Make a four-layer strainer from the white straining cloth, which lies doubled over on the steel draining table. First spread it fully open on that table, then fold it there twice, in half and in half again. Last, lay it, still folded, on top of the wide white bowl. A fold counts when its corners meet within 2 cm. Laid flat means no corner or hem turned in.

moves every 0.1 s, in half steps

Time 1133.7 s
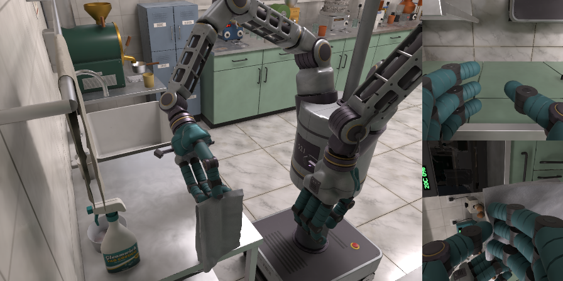C531 R504644415539543419482590539000t500485732i537505732m500514736r463502732e521535556 L586676417500600500591500542039t500535732i537467735m500467735r463468734e655501431

R522550456
R521562460
R516562472
R507552485
R495534509
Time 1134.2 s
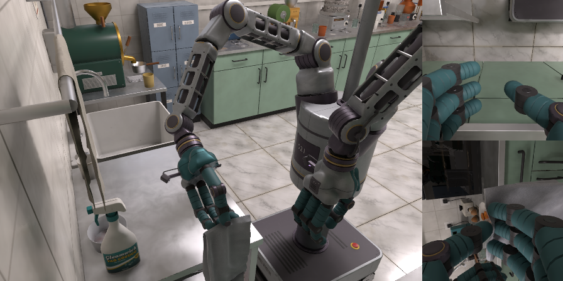C531 R509659405539543419482591539000t500485732i537505732m500514736r463502732e518547548 L586676416500600500591500542039t500535732i537467735m500467735r463468734e655501431

R487520531
R476512556
R469510569e485504529
R466510576e485504532 L500496503
R466512576e484508531
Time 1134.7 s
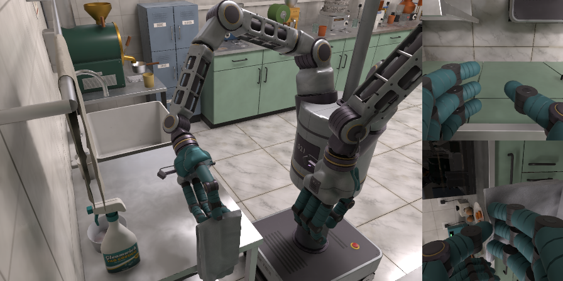C531 R503664418538542418482591538000t500485732i537505732m500514736r463502732e514548556 L586676417500600500591500543039t500535732i537467735m500467735r463468734e655501431

R467514575
R467516572503498500500
R467518572504498501500
R467518575507498504500
R467520575510500504500
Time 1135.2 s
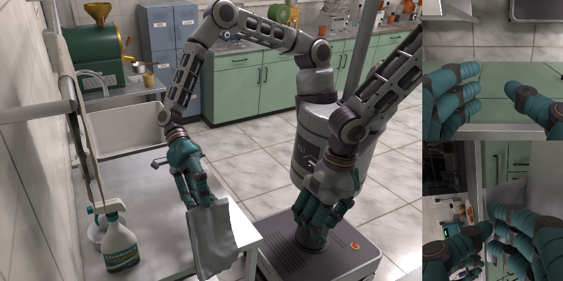C531 R494669437537545419481589541000t500486732i537505732m500514736r463502732e511547565 L586676417500600500591500542039t500535732i537467735m500467735r463468734e655501431

R467520575512500505500
R468524570512498505500
R471522564513498506500
R470526562515498507500
R473528559515498507500
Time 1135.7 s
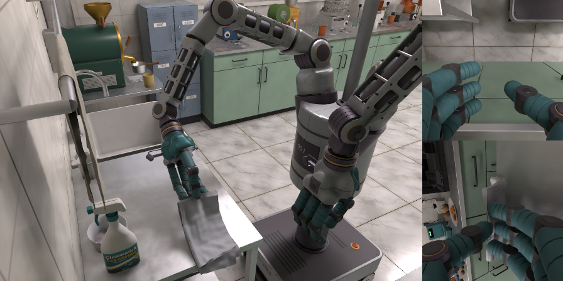C531 R485677455535555424476583550000t500486732i537505732m500514736r463502732e512544569 L586676417500600500591500542039t500535732i537467735m500467735r463468734e655501431

R476534556518500507500
R478536553519500509500
R479534548522498511500e513490469
R480534544522500511500e517488462
R484530537522500511500e517490459
